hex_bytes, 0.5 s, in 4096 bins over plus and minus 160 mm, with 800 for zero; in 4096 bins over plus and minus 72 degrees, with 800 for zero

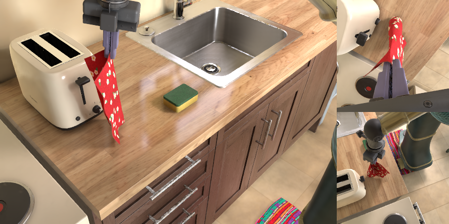R -129 408 666, -15 99 2, 99 15 -7, 2. Camera 1585, 0 66 75, 100 -1 0

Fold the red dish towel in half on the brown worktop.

C8C86C7FE9D493DBEFFFF
